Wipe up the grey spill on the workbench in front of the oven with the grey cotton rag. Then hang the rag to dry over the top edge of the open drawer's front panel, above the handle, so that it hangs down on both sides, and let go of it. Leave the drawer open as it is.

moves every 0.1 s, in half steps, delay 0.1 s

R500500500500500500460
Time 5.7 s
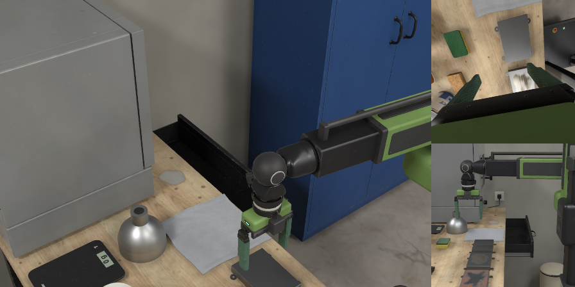C537 R529756484500600500581500559110e552689495

R494500513500492500460
R484500535500482500460
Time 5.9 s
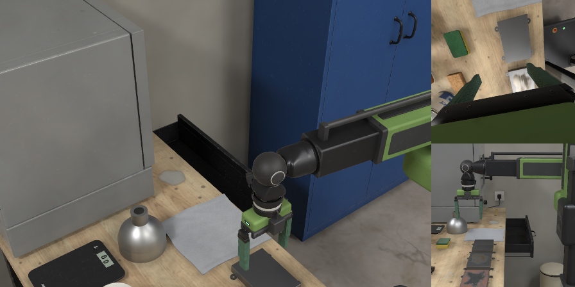C537 R529756485500600500580500559094e552689495

R469500564500466500460
R455500591500452500465
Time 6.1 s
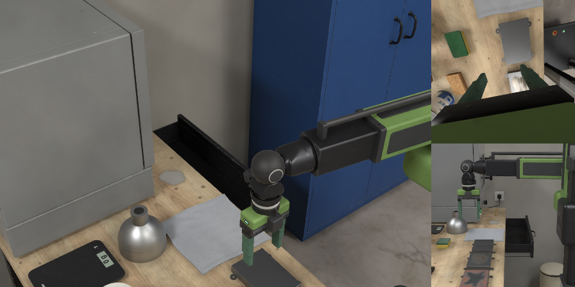C537 R527756489500600500576500565070e550689499

R444500611500440500500
R440500624500434500500
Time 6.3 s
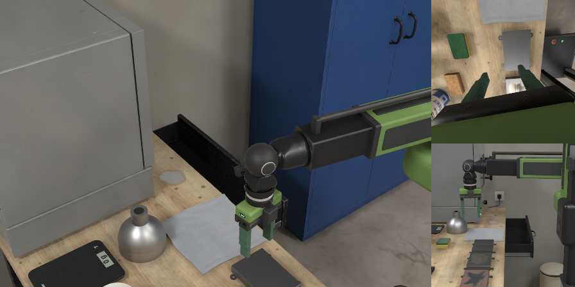C537 R523756497500600500565500576066e546689506

R438500631500430500500
R436500635500430500500
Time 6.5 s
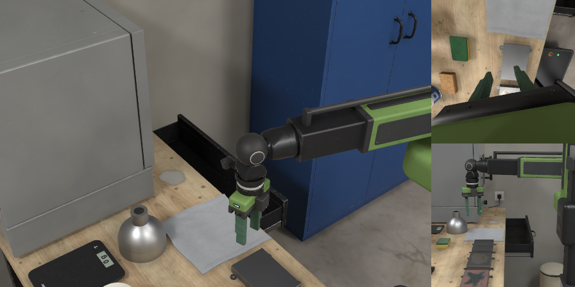C537 R518756506500600499550500587045e542689514

R434500635502428502500
R434500635502428502500
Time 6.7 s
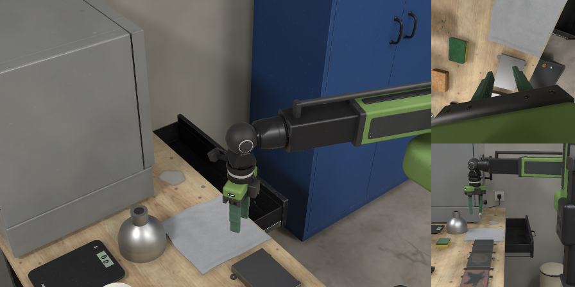C537 R513756517500600499533501595045e537689523

R434500635502428502500
R436500635502428500500
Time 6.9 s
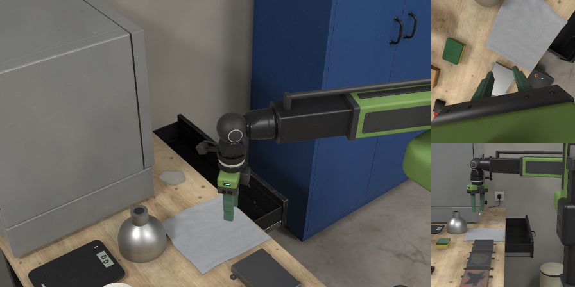C537 R508756527500600500513500599045e533689532

R436500635500428500500
R436500635500428500500
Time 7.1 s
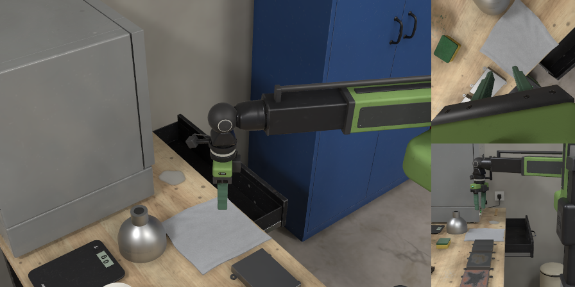C537 R503756538500600499494501600045e527689541

R436500633500430502500
R437500629502430502500
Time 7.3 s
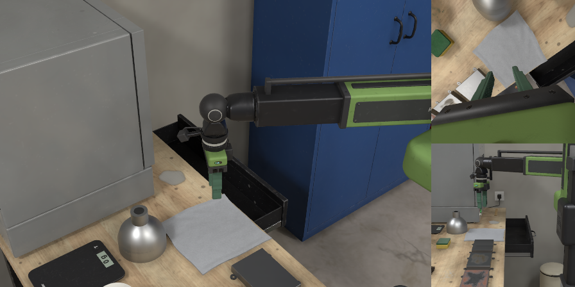C537 R498756548501600499475501597045e522689550

R445500615502438502500
R454500595502448502500
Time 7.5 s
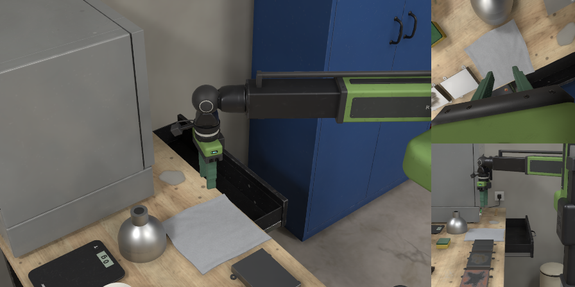C537 R493756558500600499458501591045e518689558

R469500566502464502500
R482500538
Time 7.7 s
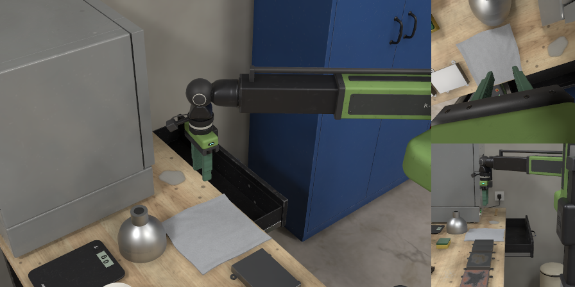C537 R490756564500600500447500585045e515689563

hold
R497500507
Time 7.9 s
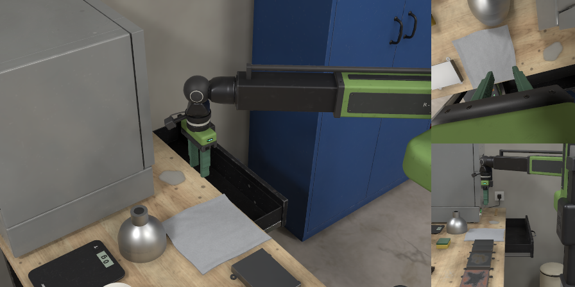C537 R489756566500600500444500583045e514689565

hold
hold
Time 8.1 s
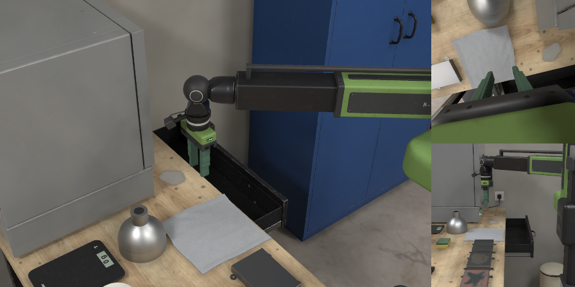C537 R489756566500600500444500583045e514689565

hold
R500504500
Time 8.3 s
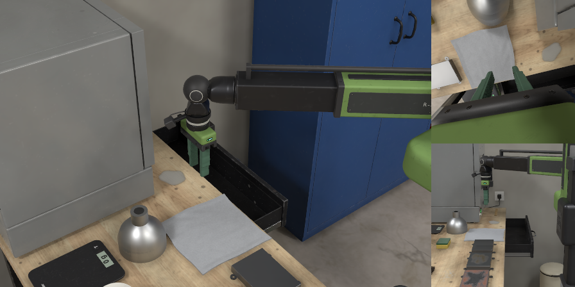C537 R489756566500600500444499583045e514689565

R500512500e498512500
R500526500e498526500
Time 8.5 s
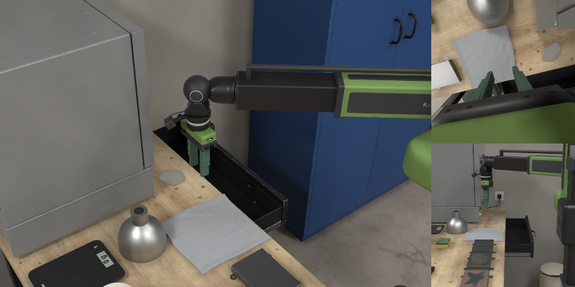C537 R489756566500600500444499583045e514689565

R500540500e498540500
R500556500e498550502
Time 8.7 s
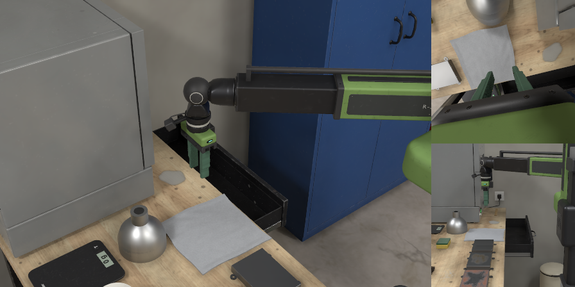C537 R489759566500600500444499583045e514692565

R500570500e498558502
R500576500e498560502
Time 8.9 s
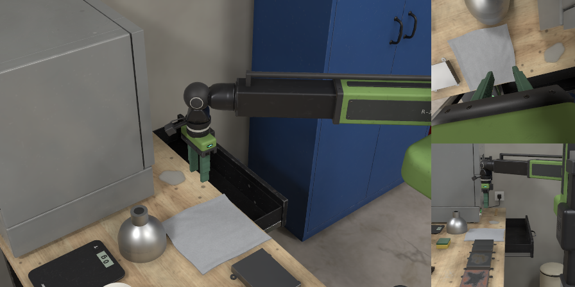C537 R489764566500600500444499583045e514697565

R500574500e498562500
R500576500e498562500
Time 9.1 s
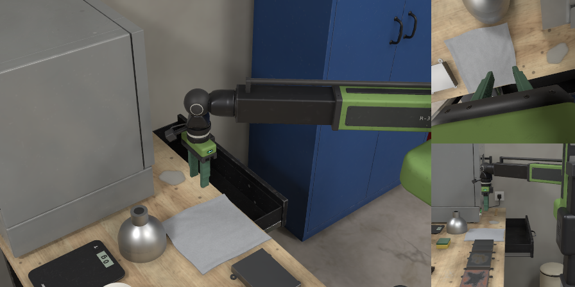C537 R489769566500600500444500583045e514702565

R500576500e498562500
R500574500e498562500
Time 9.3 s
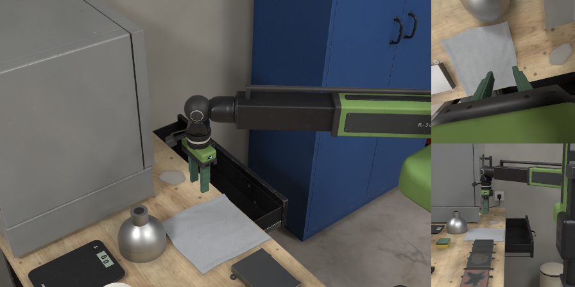C537 R489774566500600500444500583045e514707565

R500576500e498562502
R500576500e498562502
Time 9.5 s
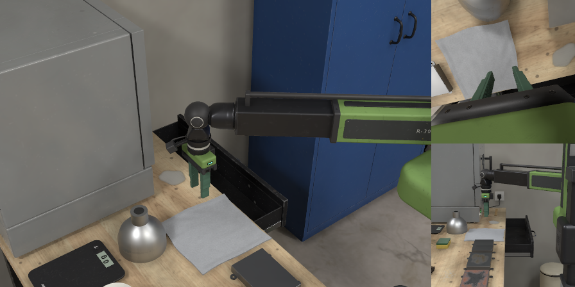C537 R489779566500600500444500583045e514711565

R500574500e498562502
R500576500e498562502
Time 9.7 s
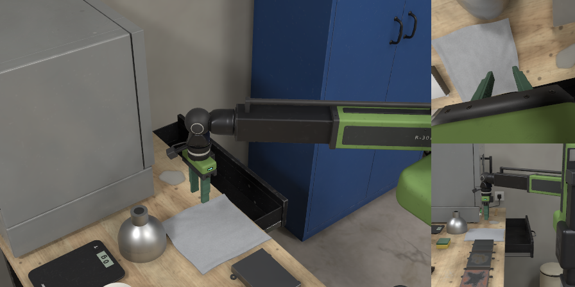C537 R489784566500600500444500583045e514716565

R500574500e498562502
R500574500e498562502
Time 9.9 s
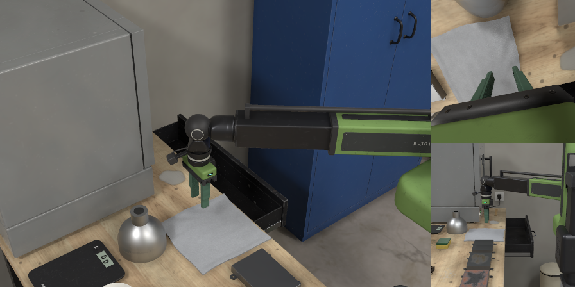C537 R489789566500600500444500583045e514721565

R500570500e498562502
R500562500e498562502
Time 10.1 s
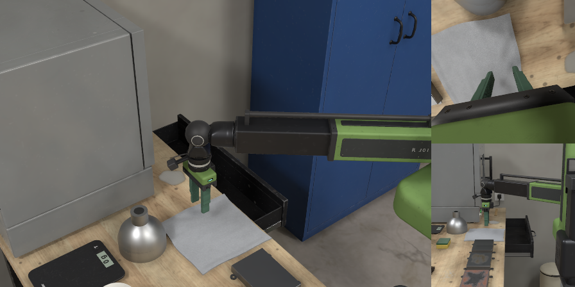C537 R489794566500600500444500583045e514726565

R500550500e498550502
hold
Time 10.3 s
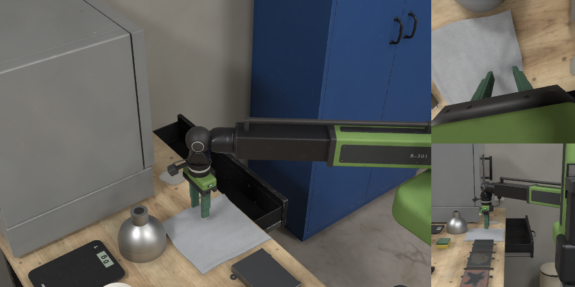C537 R489798566500600500444500583045e514731565

hold
hold
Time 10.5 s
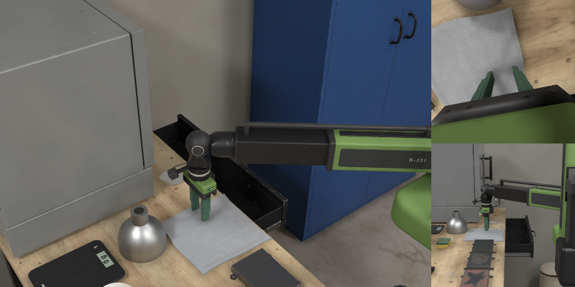C537 R489800566500600500444500583045e514733565

hold
hold
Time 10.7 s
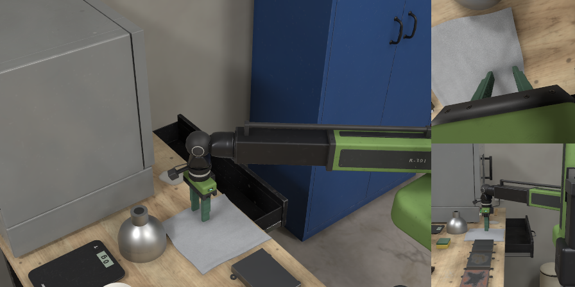C537 R489800566500600500444500583045e514733565

R500502500
R500504500
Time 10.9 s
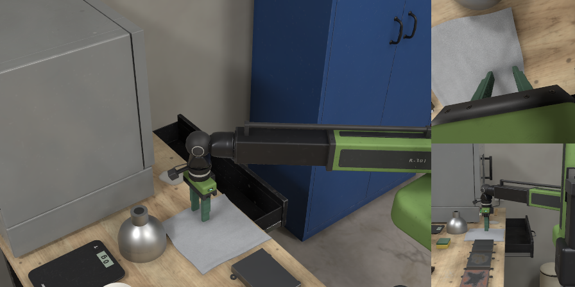C537 R489800566500600500444500583045e514733565

R500506500
R500508500
